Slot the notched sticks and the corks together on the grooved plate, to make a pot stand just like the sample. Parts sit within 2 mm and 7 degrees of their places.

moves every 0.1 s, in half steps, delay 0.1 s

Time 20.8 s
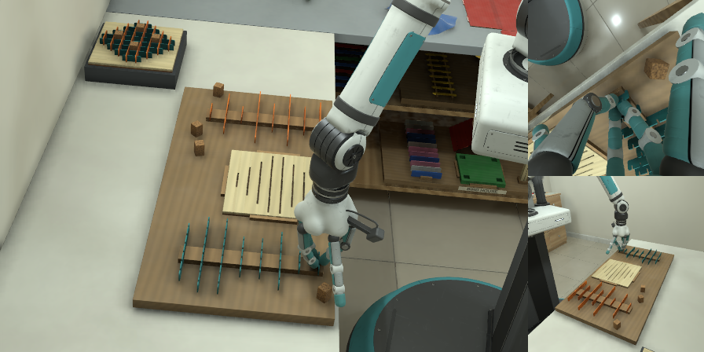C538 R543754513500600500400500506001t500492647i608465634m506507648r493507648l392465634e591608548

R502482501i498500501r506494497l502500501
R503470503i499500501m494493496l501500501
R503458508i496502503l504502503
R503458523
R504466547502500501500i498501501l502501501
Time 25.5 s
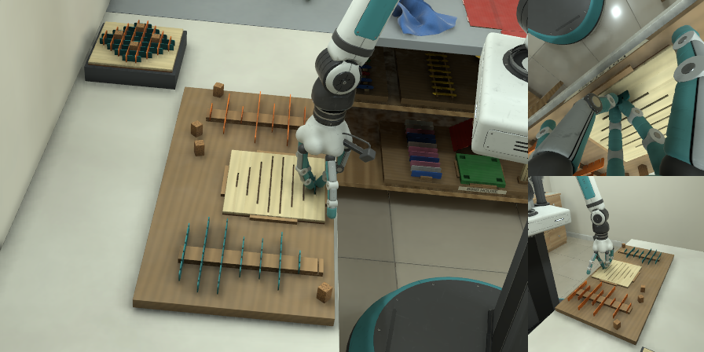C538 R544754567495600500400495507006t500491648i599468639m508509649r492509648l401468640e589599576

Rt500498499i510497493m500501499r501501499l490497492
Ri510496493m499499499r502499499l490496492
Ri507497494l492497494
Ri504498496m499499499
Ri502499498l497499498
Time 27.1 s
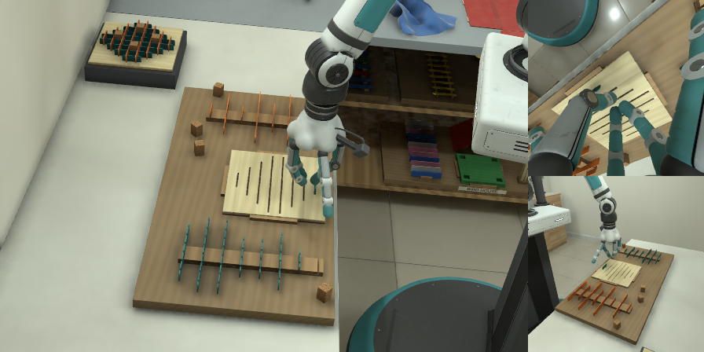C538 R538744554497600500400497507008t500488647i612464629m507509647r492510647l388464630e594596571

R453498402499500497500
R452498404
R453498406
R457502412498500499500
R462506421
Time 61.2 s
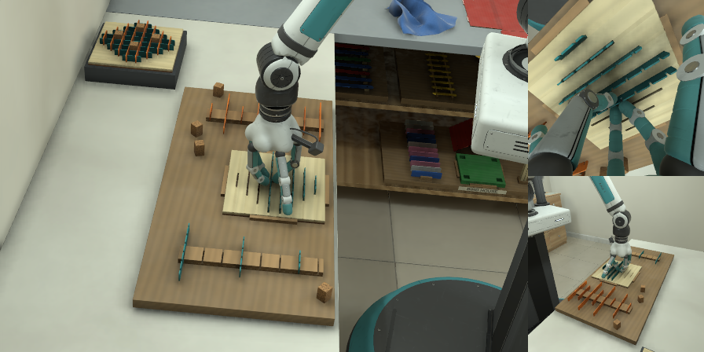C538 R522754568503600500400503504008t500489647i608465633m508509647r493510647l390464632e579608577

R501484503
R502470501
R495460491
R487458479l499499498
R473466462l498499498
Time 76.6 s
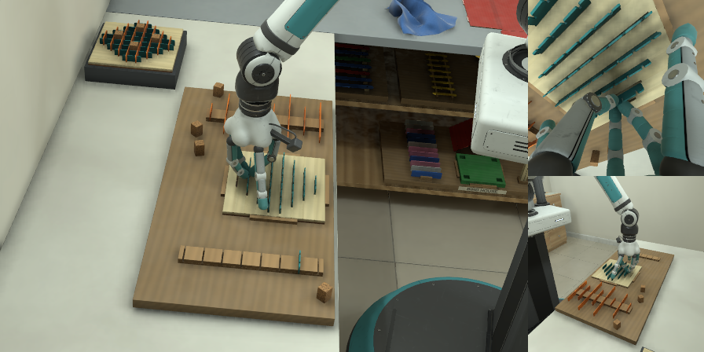C538 R511752569500600504400499505002t500492646i601467639m507507647r494507647l400468640e577611577

R502506501498500499500
R502504501
R502502501496500498500
R502502501496500498500
R502500501495500496500
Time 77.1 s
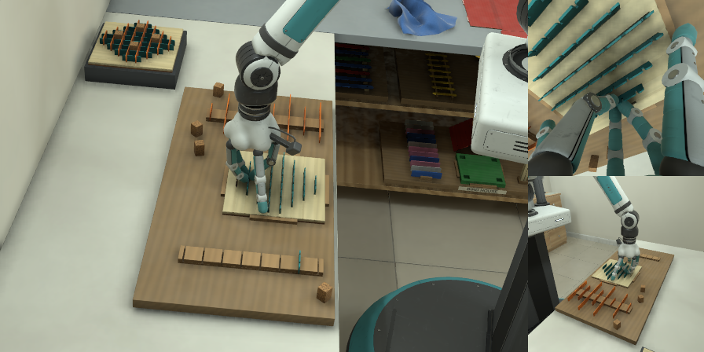C538 R511754569500600503400500505002t500492646i601467639m507507647r494507647l400468640e576612577

R502498501495500496500
R501498503497500497500
R502498501
hold
hold
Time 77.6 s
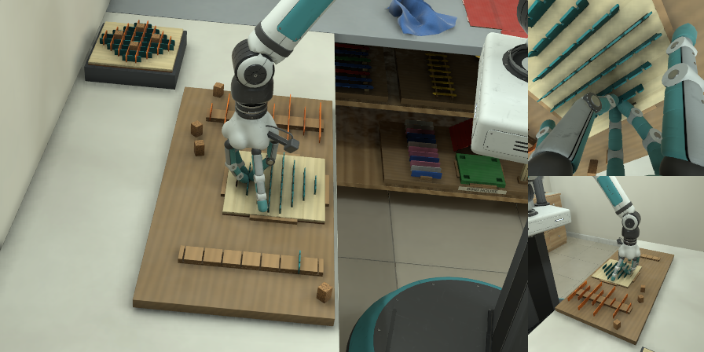C538 R511754569503600500400503505002t500492646i601467639m506507647r494507647l400468640e575613578

Rt500503499i504499497m497498498r503497498
Rt500501499i501500499m499499499r501499499
Rt500499500i501500500m500501500r500501500
hold
Rt500499500m501501500r500501500
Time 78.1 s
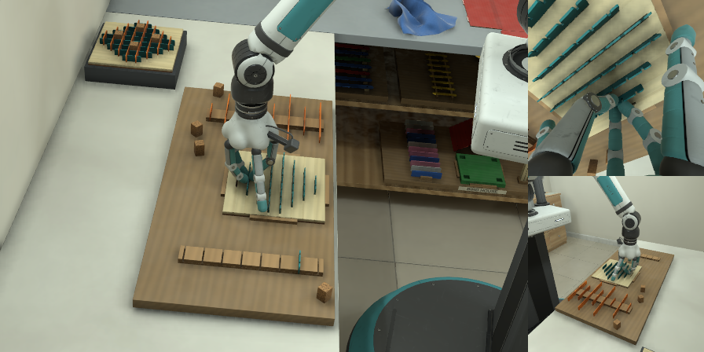C538 R511754569503600500400503505003t500492647i599468640m507508647r493508648l400468640e575613578

Rt500499500r499501500
Rt500498500m501501500
Rr499501500l499500499
Ri506498496m500500499r500501499l493498495
Ri508497493m499500499r501500499l490497493
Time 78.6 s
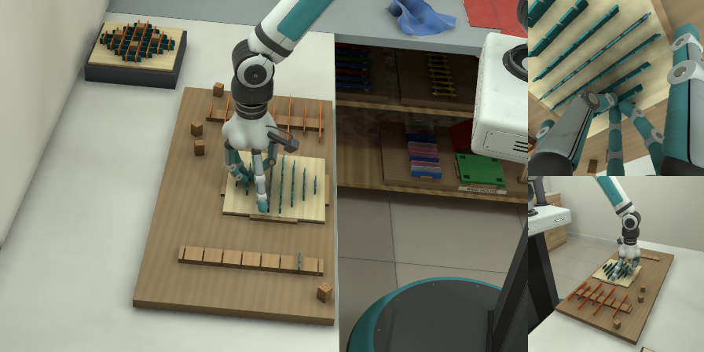C538 R511754569503600500400503505007t500489647i601467639m508509647r492509648l400468640e575613578

Ri508497494l490497492
Ri504498497l494498494
Ri504499497l496499496
R502496501i504499496m499500500l498499498
R501484503
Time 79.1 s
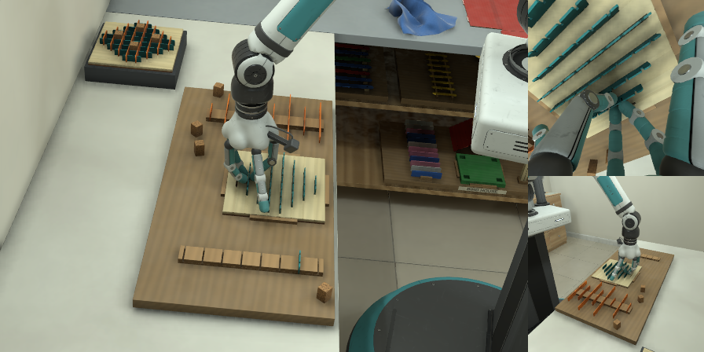C538 R511754569503600500400503505007t500489647i609464633m507509647r492509647l392465634e575613578

R502472501i503499497
R508462492l496499496
R513458479
R519464460
R525476441499500502500l495498496
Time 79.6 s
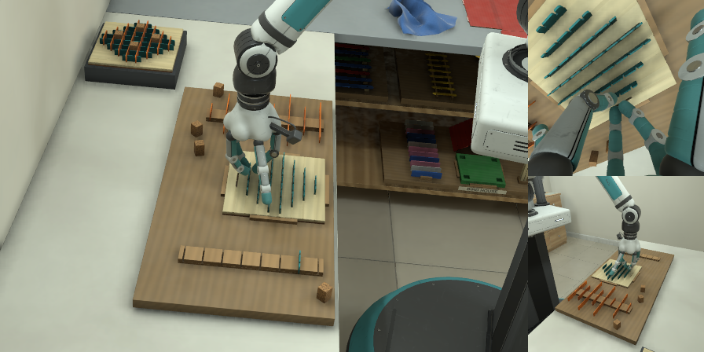C538 R512747567503600500400503505007t500489647i612464629m507509647r492509647l392465634e579609577

R534488425
R537494418
R539498412499500502500
R541498409
R542498407499502502500
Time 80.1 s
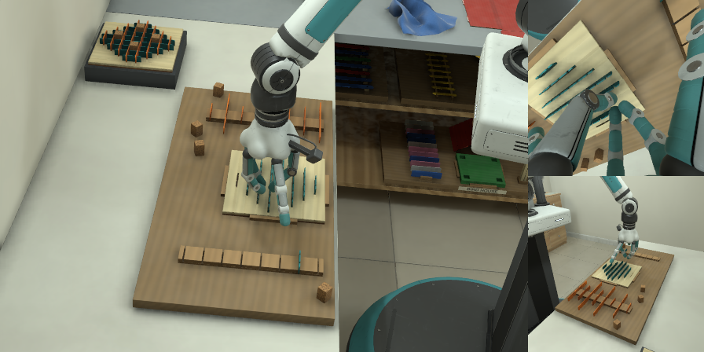C538 R521744544502600500400502505007t500489647i613464629m507509647r492509647l388463629e585605565

R542498407
R540498411
R537500418
R532508429499500502500
R528516440
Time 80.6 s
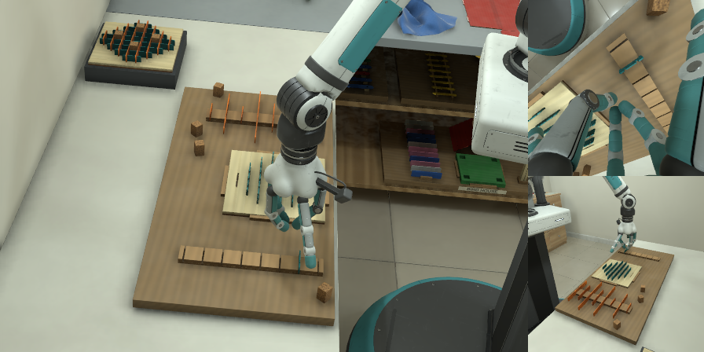C538 R530744522501600500400501506007t500489647i613464629m507509647r492509647l387463629e589605556

R518526462
R510536482
R504534495
R503526499
R502512501
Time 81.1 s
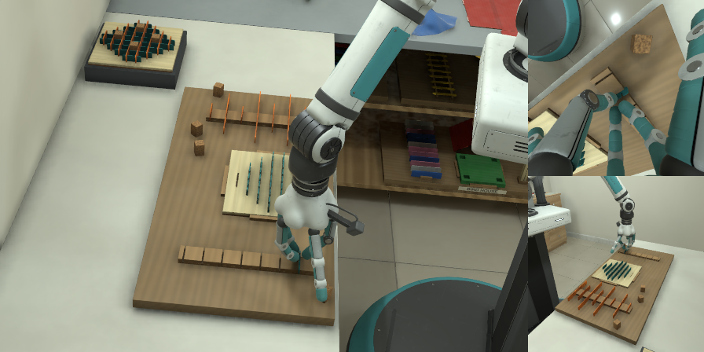C538 R534752513500600500400500506007t500489647i613464629m507509647r492509647l387463629e588610549

hold
hold
Rt500502500m498499500r502499500
Rt500505500m496496500r504496500
Rt500505500
Rt500505500m495494502r505494502
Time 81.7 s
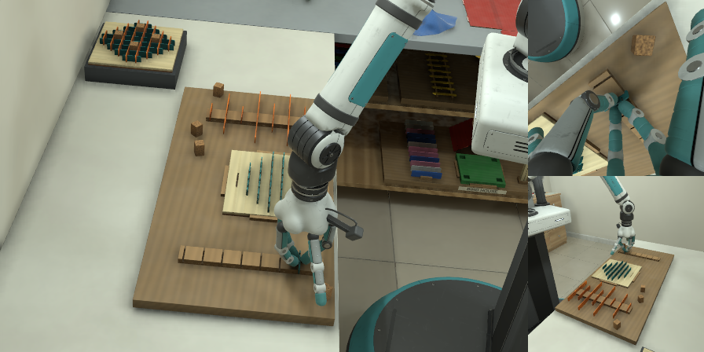C538 R534753513500600500400500506005t500491647i613464629m507508647r493508648l387463629e587611549

Rt500503498i499500501m496496498r504496498l501500501
Rt500504497i495501504m496496495r504496495l505502505
Rt500504496i494502505l506502505
Ri494502505l506502505
Ri494502505
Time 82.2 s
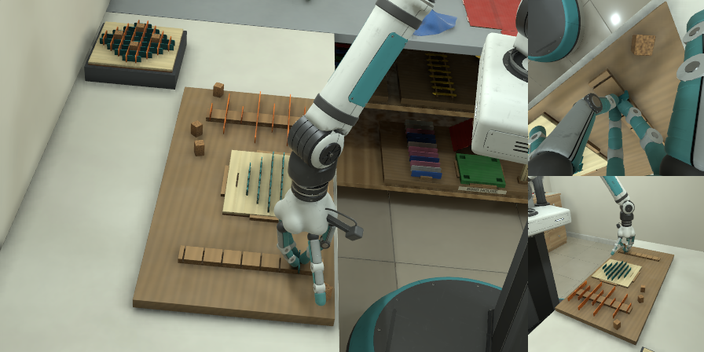C538 R534754513500600500400500506002t500493647i609464632m506507648r493507648l391464632e587611549

Ri494502504l505502504
Ri494502504l505502504
R502488501t500503499
R501476503l503501502
R500464504
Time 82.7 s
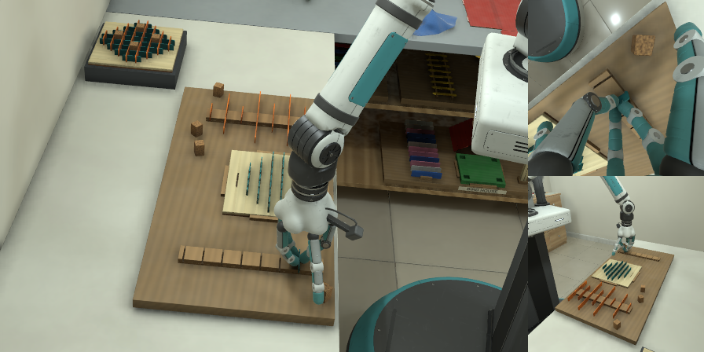C538 R534753513500600500400500506002t500493646i601467638m506507648r493507648l398467638e588611549

R500458511i499500501
R490462528l501500501
R479472550502500501500
R467482568
R462490579501500503500l499500499
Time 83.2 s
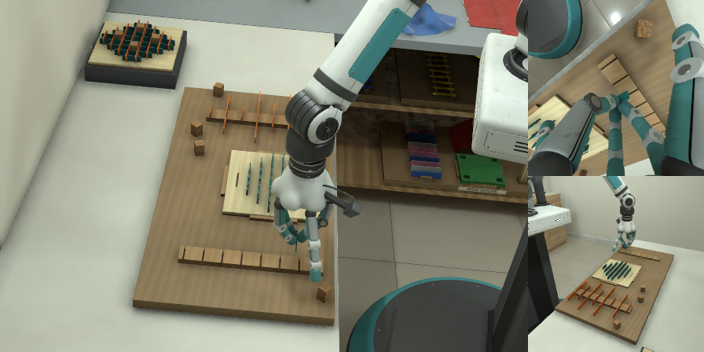C538 R532744519500600500400500506002t500493646i600467639m506507648r493507648l400467639e590605554

R459496587503500503500
R457498592
R456498594504500502500l501500500
R456498594
R457498591503500503500
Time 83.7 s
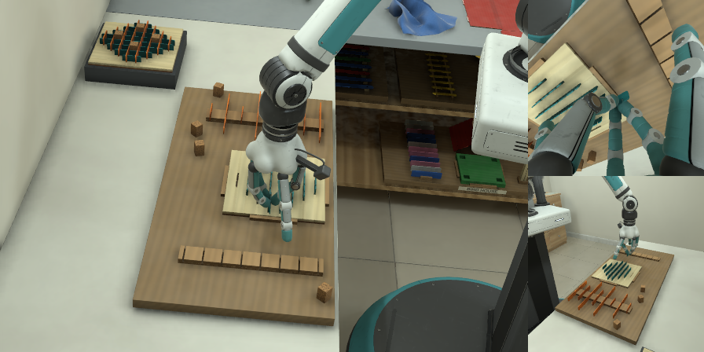C538 R520743542498600502400498506002t500493646i600467639m506507648r493507648l399467639e585605565

R459498587
R465500577504500502500
R469502567
R477508555
R481512544501500503500
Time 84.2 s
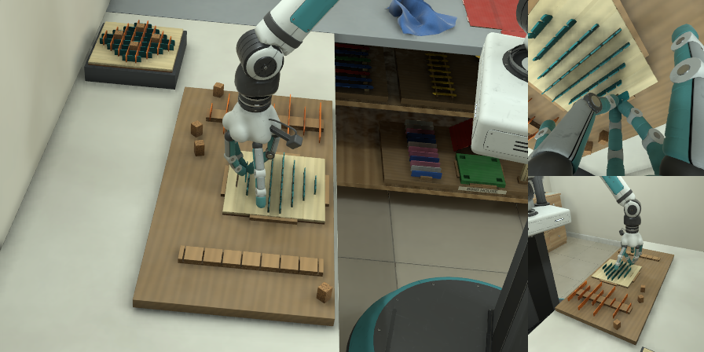C538 R509744563497600504400497505002t500493646i600467639m506507648r493507648l401468639e580607574

R491518527
R495520511
R498514504
hold
R504498502
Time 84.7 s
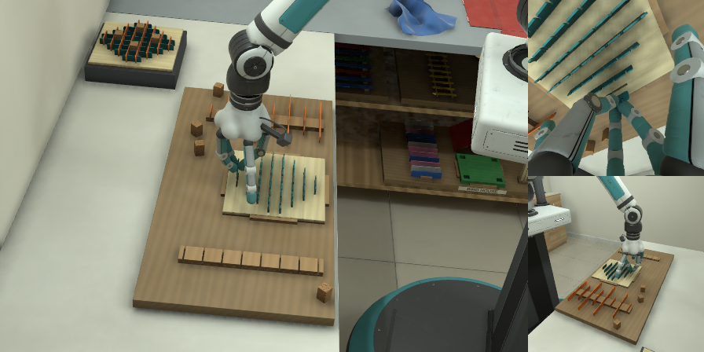C538 R506748569497600504400496505002t500493646i600467639m506507648r493507648l401468639e577611577

hold
hold
hold
R502508501
R502516501503500499500
R502516501
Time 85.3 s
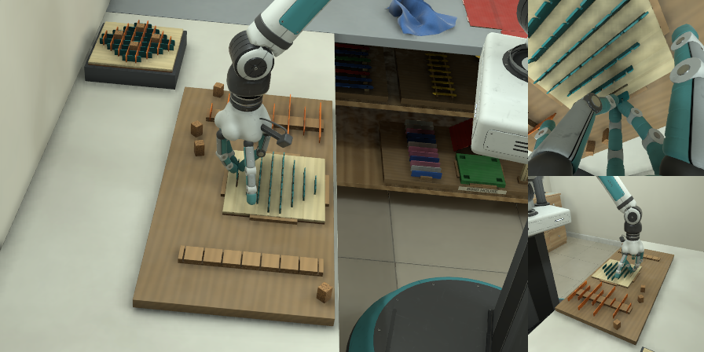C538 R506749569496600504400496505002t500493646i600467639m506507648r493507648l401468639e576611577

R503510499500500500500
R504508502
R504508502
R502506501497500501500
R502504501
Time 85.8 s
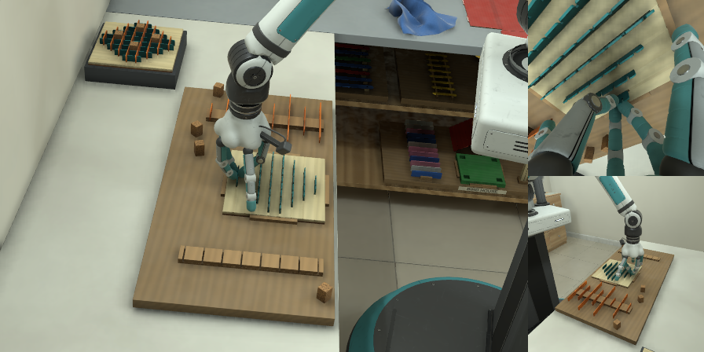C538 R506753569497600505400497505002t500493646i600467639m506507648r493507648l401468639e575614576

R502502501496500498500
R502500501494500498500
R500498500495500496500
R499498502496500494500
Rt500503498
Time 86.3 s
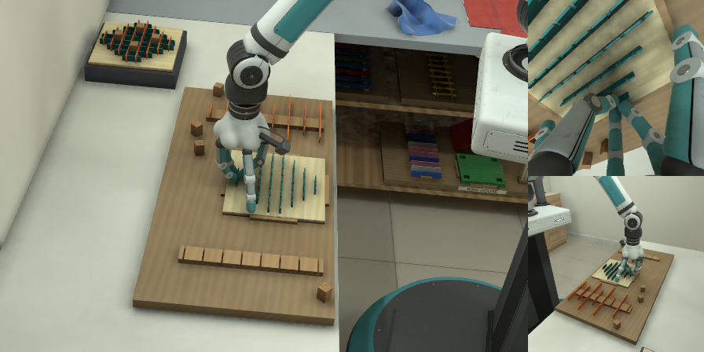C538 R506754569499600502400499505002t500493647i600467639m506507648r493507648l401468639e574615577

hold
hold
Rt500502499m497497498r503497498
Rt500501499m499499499r501499499
Rt500499500m500501500r500501500
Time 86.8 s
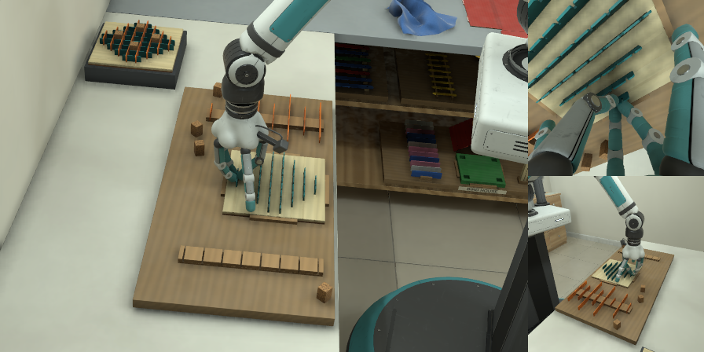C538 R505754569501600501400501505002t500493646i600467639m506507647r493507648l401468639e573615578

Rr500501500
Rt500499500m501501500r500501500
Rt500499500r499501500
Rt500498500m501502500r499502500
Ri501500499l499500499
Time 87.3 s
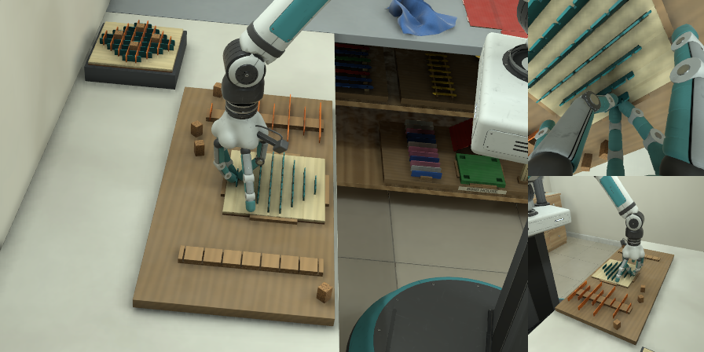C538 R505754569501600501400501505005t500491646i600467639m507509648r492509648l401468639e573615578

Ri507498495m500501499r500501499l493498495
Rt500499500i510497493m499500499r501500499l491497494
Ri510497493l490497493
Ri507498494r501499500l493498494
Rl496499496
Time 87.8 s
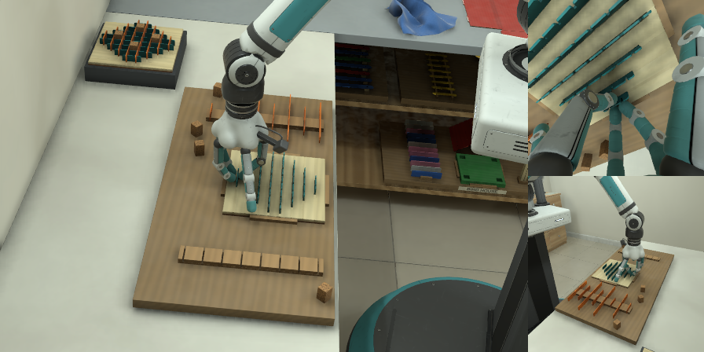C538 R505754569501600501400501505008t500489646i609465633m507510647r492510647l392465633e573615578

R502494501i503499497
R502484501m499499500r501500499l498499498
R503472503
R503462512
R504458526i503499497r501500500
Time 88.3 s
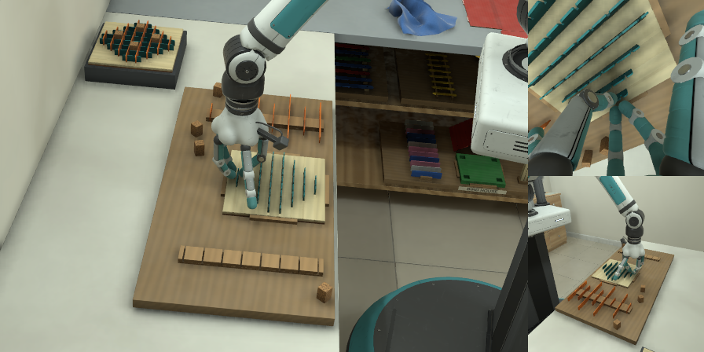C538 R505751569500600501400500505007t500489646i611464631m507509647r493509647l388464629e574614578

R504464547
R502476566
R504488582
R504494593
R505498600
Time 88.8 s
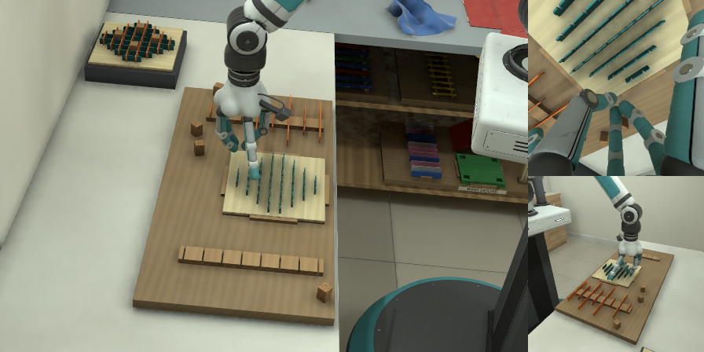C538 R506744583501600500400500505007t500489646i612464630m507509647r493509647l387463629e578609585

R507498603
R505498600
R504498593499502502500
R504500582
R504500573
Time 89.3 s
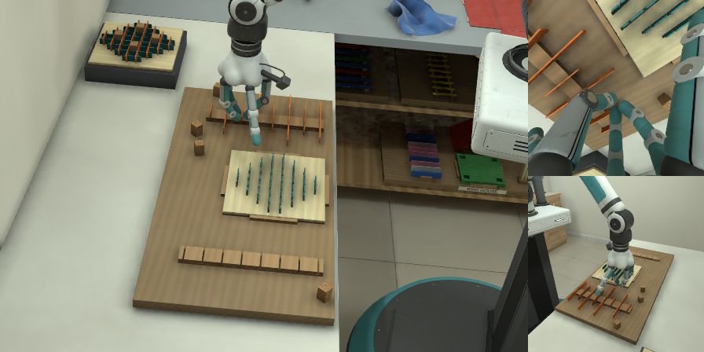C538 R506744609500600500400500506007t500489646i612464630m507509647r493509647l387463629e578609597

R504502562
R502508551
R504514532
R503518514
R502512505
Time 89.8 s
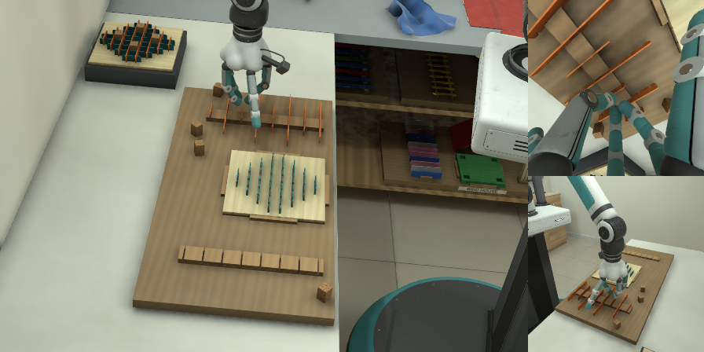C538 R507746623500600499400500506007t500489646i612464630m507509647r493509647l387463629e578612605

hold
hold
hold
R502506501
R502514501
R502520501
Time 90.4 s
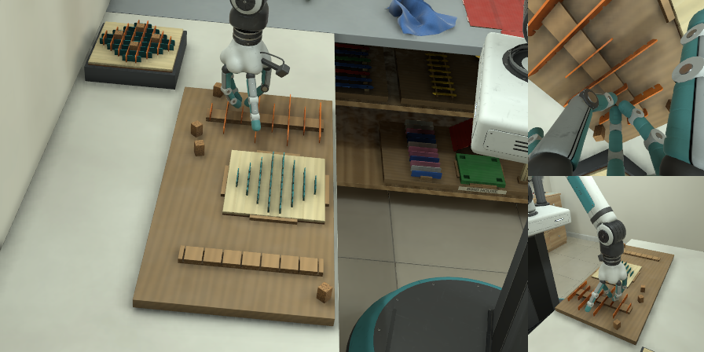C538 R507748624500600500400500506007t500489646i612464630m507509647r493509647l387463629e577613605

R502518501
R502516501
R502512501
R502506501
hold
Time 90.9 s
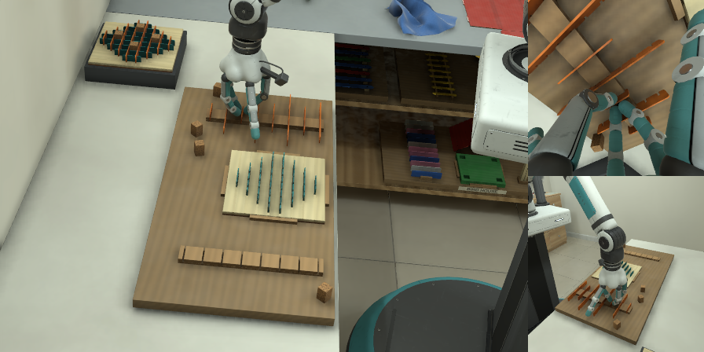C538 R507753624500600500400500506007t500489646i612464630m507509647r493509647l387463629e575616606

hold
Rt500501500i501500499m498498499r502498499
Rt500505500m496495501r504496500
Rm496495501
Rt500505500i502499498m495494501r505495502
Rt500502499m495495498r504495500
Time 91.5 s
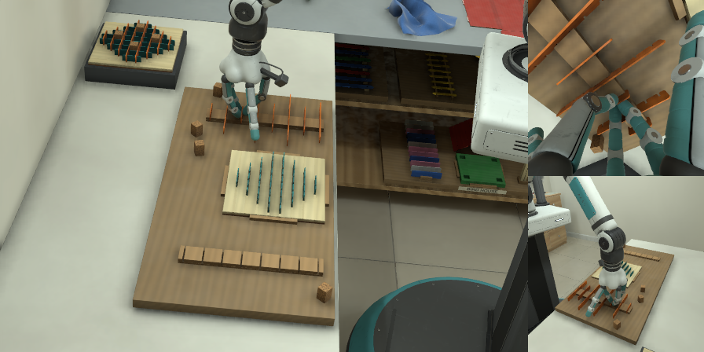C538 R507753624500600500400500506002t500492647i611464631m506507650r493507649l387463629e575616606

Rt500504497i499500500m495495494r504496495l503501503
Ri497501502l505502504
Ri496501503l506502505
Rt500503498i498501501l506502505
hold
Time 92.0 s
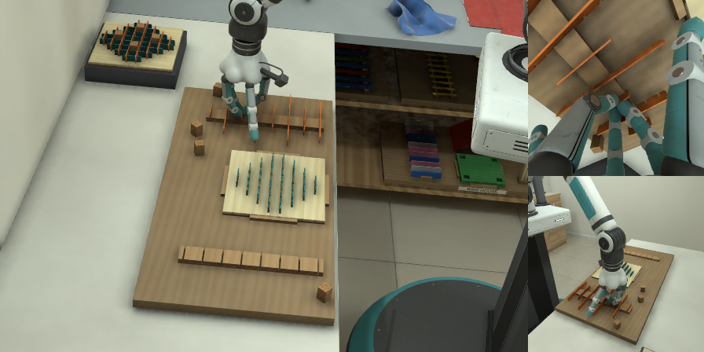C538 R507753624500600500400500506001t500492647i604466637m506506648r493507647l392465633e574616606

Ri502499498l504501503
R502488501l505502504
R502476501500498500500l505502504
R504462495500486500500i504499497
R509456489500472500500
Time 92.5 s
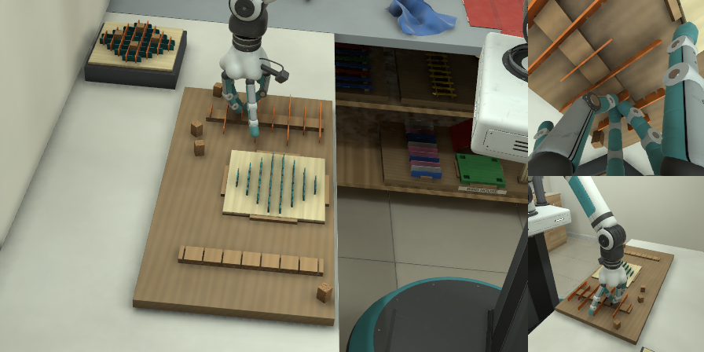C538 R507750624500600500400500505001t500492646i601467639m506506648r493507647l399467639e575615606

R518462473499456502500
R525474456499444502500
R529486447499438502500
R530492445499436502500
R532496446499436502500
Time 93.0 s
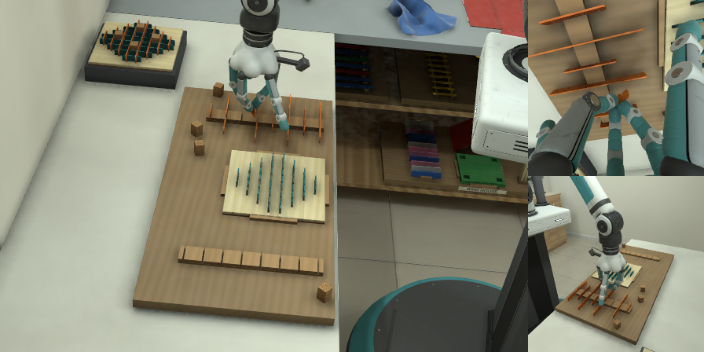C538 R512743614499600499409498459001t500492646i603466637m506506648r493507647l400468640e581607601

R532498446499436502500
R530498445499436502500
R530498445499436502500
R532498446499436502500
R532500446499436502500
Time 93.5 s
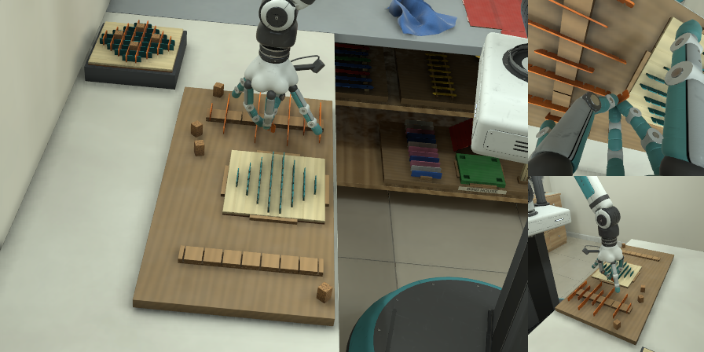C538 R520743599498600498448497415001t500492646i603466637m506506648r493507647l400468640e585602594

R530502450499440502500
R526506454499446502500
R518512468499462502500
R511516485499478502500
R506512496
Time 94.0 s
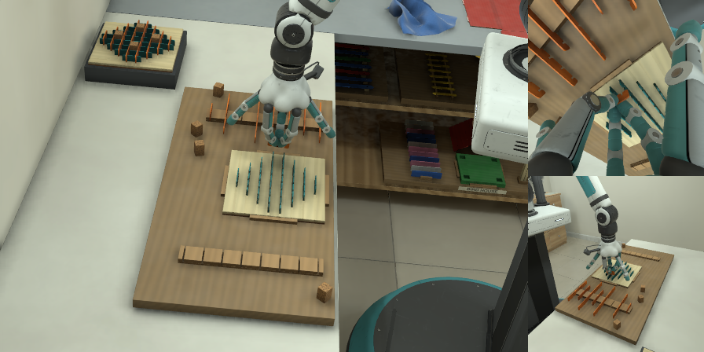C538 R526745587497600497491497400001t500492646i603466637m506506648r493507647l400468640e587600588

R504504500498498499500
R502498501
hold
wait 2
R504502502
R504508502500502500500
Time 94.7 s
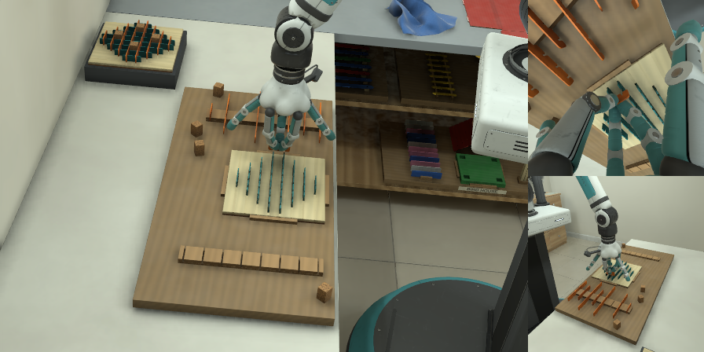C538 R526747587498600496494496400001t500492646i603466637m506506648r493507647l400468640e586600588

R502510501
R502508501
R502506501
R502506501
R502506501
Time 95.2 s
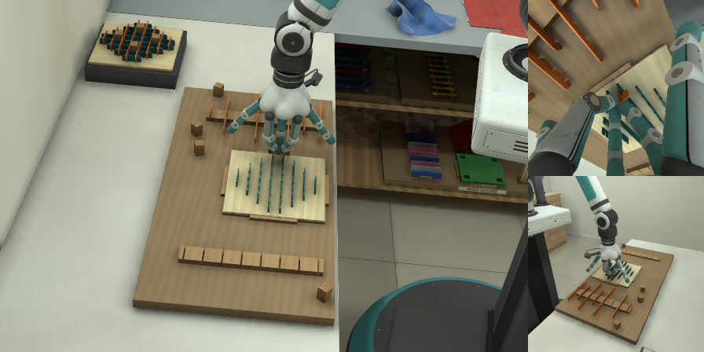C538 R526749587498600496493496400001t500492646i603466637m506506648r493507647l400468640e585602588

R502504501
hold
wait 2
Rt500502499i501500499m498498499r502499499
Rt500501500i501500500m500499500r500499500
Rt500499500m500501500r500501500
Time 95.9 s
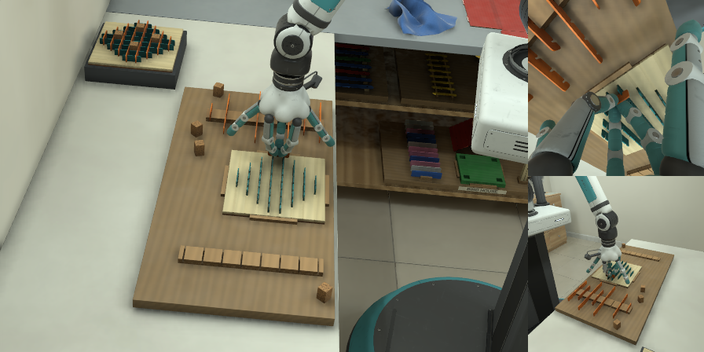C538 R526750587498600496493496400002t500492646i603467638m506506648r493507647l400468640e584602588

Rr500501500
Rt500499499m500501499r500501499
Rt500498499i499500501m501501499r499501499
Rt500497500i498501502m502502500r499502500
Ri500499500r499502500l498499499
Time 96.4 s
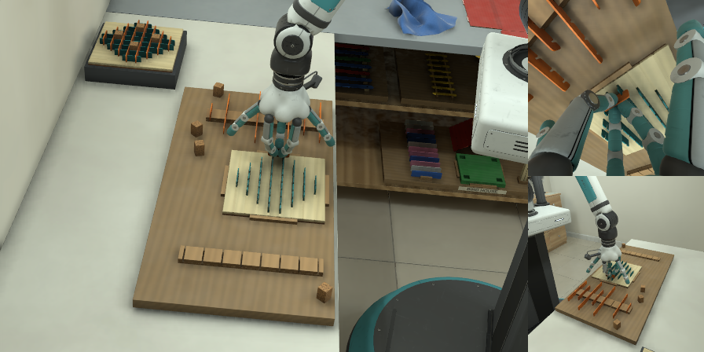C538 R526750587498600496493496400005t500490646i604467637m507508648r492508647l400468640e584602588

Ri505498496m501502500r500501500l493498495
Rm500501499r501501500l491497493
Ri508498493m499501499
Ri505499496l493498494
Ri504499496l495498496
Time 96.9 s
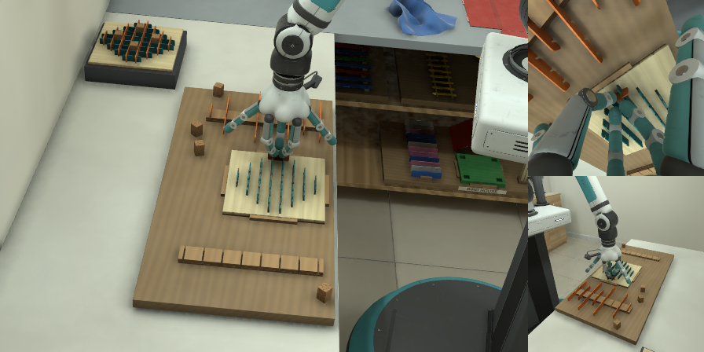C538 R526750587498600496493496400009t500487647i608465634m508510647r492510647l392465634e584602588

R504492502498502499500i504499496
R504478502498504499500
R506468511501516498500i502499498l499499499
R514470530501538498500l498499498
R521478543501556498500
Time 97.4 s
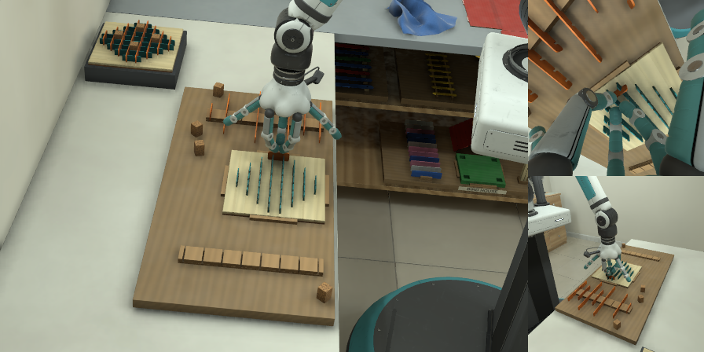C538 R526747588498600496488496401009t500487647i613464629m508510647r492510647l389464631e586600589

R524488551501562498500l499500499
R523494553501562498500
R524496556501562498500
R524498556501564498500
R525500554501564498500
